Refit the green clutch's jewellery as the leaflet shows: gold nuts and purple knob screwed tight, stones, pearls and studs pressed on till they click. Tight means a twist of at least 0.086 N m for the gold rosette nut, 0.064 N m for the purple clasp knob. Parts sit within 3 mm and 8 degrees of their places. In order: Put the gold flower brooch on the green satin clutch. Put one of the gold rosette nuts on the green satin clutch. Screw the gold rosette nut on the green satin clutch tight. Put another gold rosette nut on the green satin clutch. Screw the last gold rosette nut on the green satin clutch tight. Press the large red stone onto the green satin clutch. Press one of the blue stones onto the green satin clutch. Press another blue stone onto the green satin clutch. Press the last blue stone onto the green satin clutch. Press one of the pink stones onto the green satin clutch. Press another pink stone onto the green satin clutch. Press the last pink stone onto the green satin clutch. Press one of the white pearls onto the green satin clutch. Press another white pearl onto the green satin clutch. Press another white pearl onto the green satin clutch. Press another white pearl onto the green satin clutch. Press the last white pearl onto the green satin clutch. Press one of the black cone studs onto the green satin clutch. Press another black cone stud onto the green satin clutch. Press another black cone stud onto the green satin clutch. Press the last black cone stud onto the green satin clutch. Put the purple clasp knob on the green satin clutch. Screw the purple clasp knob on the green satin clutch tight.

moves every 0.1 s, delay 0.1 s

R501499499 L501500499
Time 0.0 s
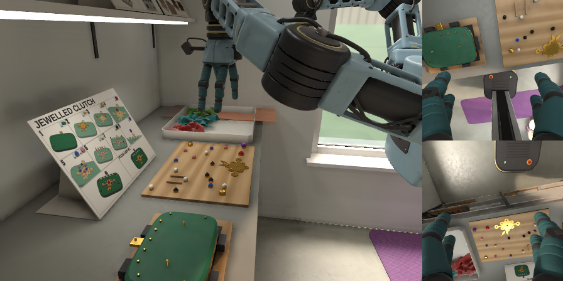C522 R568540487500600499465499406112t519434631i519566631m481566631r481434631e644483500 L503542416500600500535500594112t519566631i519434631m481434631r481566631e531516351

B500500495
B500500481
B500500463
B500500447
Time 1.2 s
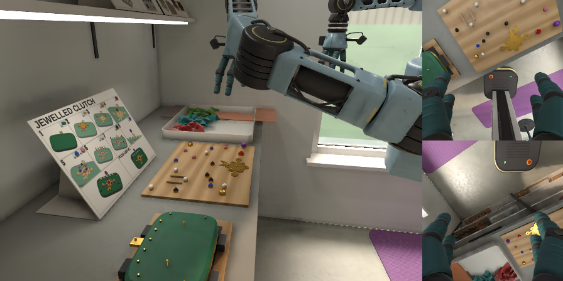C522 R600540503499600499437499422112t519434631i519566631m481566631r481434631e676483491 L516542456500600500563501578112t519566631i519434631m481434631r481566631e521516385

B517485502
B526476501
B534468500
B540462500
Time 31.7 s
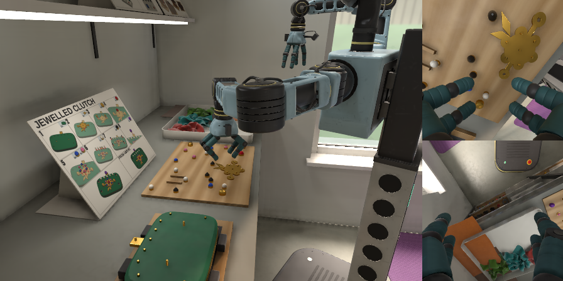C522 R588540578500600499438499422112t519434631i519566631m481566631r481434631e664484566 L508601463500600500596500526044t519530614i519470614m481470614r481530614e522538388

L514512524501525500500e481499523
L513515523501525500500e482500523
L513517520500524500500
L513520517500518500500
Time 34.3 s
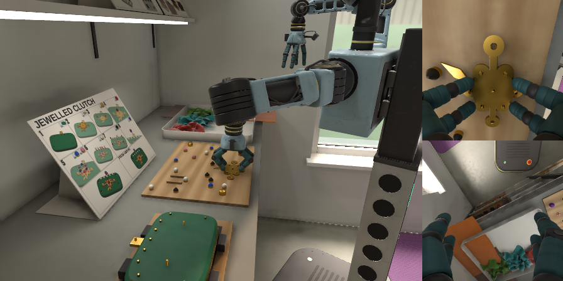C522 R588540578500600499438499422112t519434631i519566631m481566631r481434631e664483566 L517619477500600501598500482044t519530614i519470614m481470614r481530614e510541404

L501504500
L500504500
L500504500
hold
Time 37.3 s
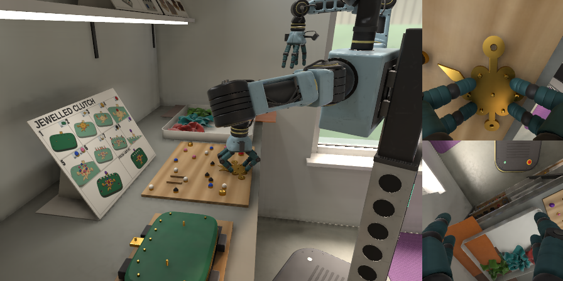C522 R588540578500600499438499422112t519434631i519566631m481566631r481434631e664483566 L522620478499600500599501516038t519528613i519473612m481472613r481528612e510542406

L507501501500478500500e498500504
L507501502500479500500
L507502502500478500500
L508502502500479500500
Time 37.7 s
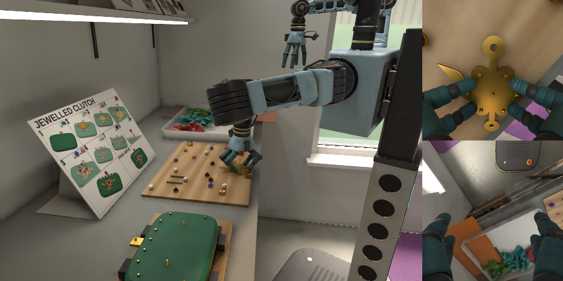C522 R589540578500600499438499422112t519434631i519566631m481566631r481434631e664483566 L524620478499600500592501539038t519528613i519473612m481472613r481527612e509542407

L508502502500479500500
L508502503500479500500
L508502503500478500500
L507501503500478500500
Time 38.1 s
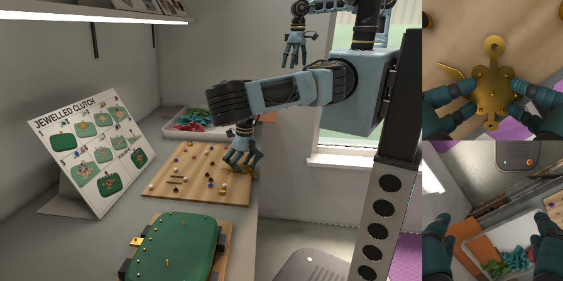C522 R589540578500600499438499422112t519434631i519566631m481566631r481434631e664483566 L526620479499600500581501559038t519528613i519474612m481472613r481527612e509543408

L507501503501478500500i500505498r500495498
L506501504501479500500
L506502504500479500500
L507502504500479500500
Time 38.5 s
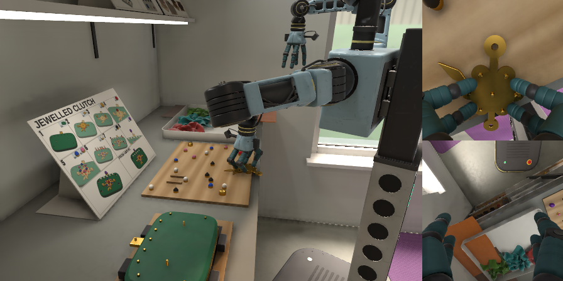C522 R588540578500600499438499422112t519434631i519566631m481566631r481434631e664483566 L528620481499600500564500577037t519528613i519474612m481472613r481527612e508544410

L507502504500478500500
L506502504500478500500
L506502504500478500500e497501507
L505502504500479500500e497500507
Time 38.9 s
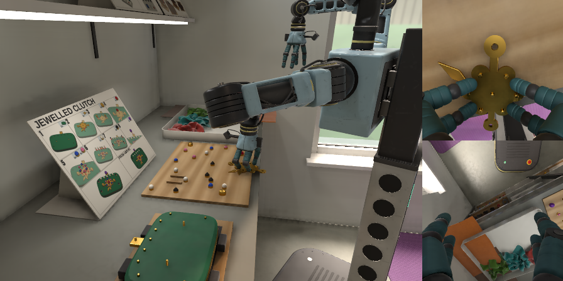C522 R589540578500600499438499422112t519434631i519566631m481566631r481434631e664483566 L530620482499600500544501590037t519528613i519474612m481472613r481527612e507545412

L505502504500481500500
L505501504501483500500
L504501503501487500500
L503501502500490500500
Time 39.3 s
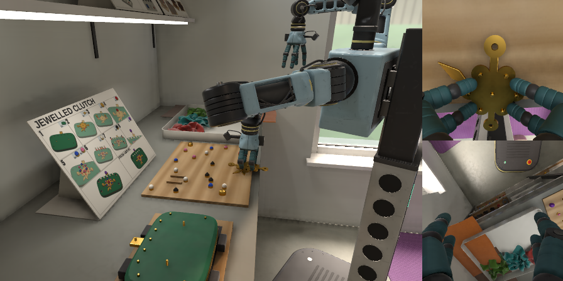C522 R588540578500600499438499422112t519434631i519566631m481566631r481434631e664483566 L531620483499600500525500597037t519528613i519474612m481472613r481527612e507545414

L502501501500494500500
hold
hold
hold
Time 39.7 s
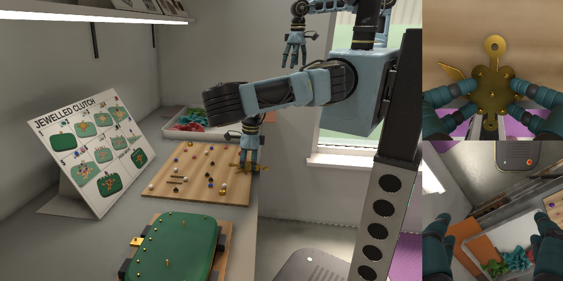C522 R589540578500600499438499422112t519434631i519566631m481566631r481434631e664483566 L532620484499600500518500598037t519528613i519474611m481472613r481527612e506545415

L502502500
L503502499
L504502499
hold
L503502499
hold
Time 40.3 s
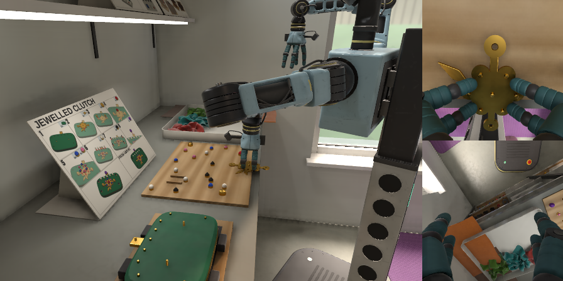C522 R588540578500600499438499422112t519434631i519566631m481566631r481434631e664483566 L532620484499600500518500598037t519528613i519474611m481472613r481527612e506546415

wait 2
Lt500498499i500502499m500503499r500497499
L502501499t500499500i500501500m500500501r500501500
L502500499t500504503i500499501m500497503r500502502
L501498500
L501495500
L501491500i500499501
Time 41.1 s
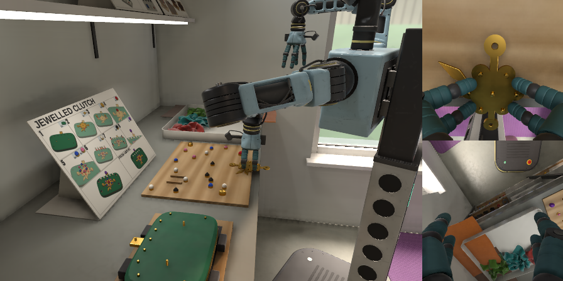C522 R588540578500600499438499422112t519434631i519566631m481566631r481434631e664483566 L533620484499600500518500598041t519531615i519473612m481470615r481528613e506546415

L503485499500501500500t500499499
L506482499t500499499i500496502r500502501
L510481498500501500500i500496502
L514484498500501500500r500502501
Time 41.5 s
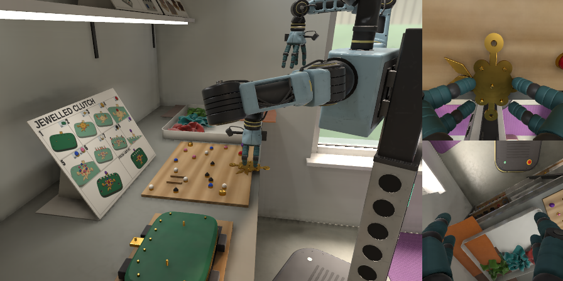C522 R588540578500600499438499422112t519434631i519566631m481566631r481434631e664483566 L534615484499600500519500598043t519531615i519471614m481469615r481529614e506544414

L518487497500502500500
L519491497
L515495498
hold
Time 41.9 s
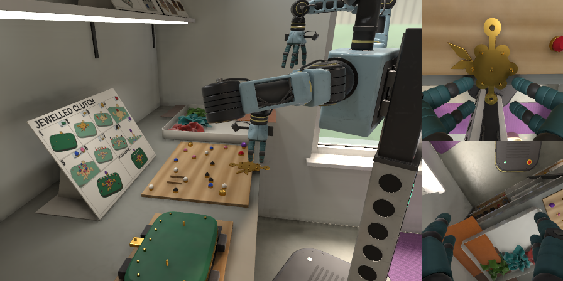C522 R588540578500600499438499422112t519434631i519566631m481566631r481434631e664483566 L539611483499600500520500598045t519531615i519469615m481469615r481531615e506543415

L504499500
hold
hold
L501500499
hold
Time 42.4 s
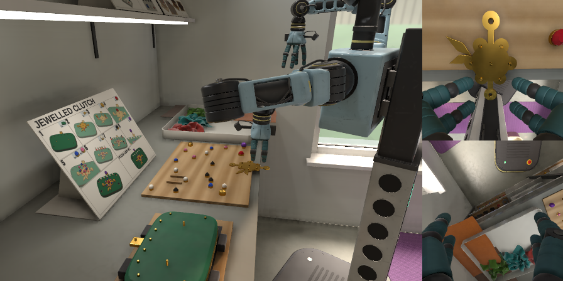C522 R588540578500600499438499422112t519434631i519566631m481566631r481434631e664483566 L540611483499600500521500598045t519531615i519469615m481469615r481531615e506544416

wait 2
Lt500501501
Lt500505505i500495505m500495504r500505505
Lt500516513i500484513m500484512r500516513
Lt500527515i500473516m500473515r500528516
Lt500526510i500472511m500472511r500529511
Lt500516504i500482505m500482505r500518505
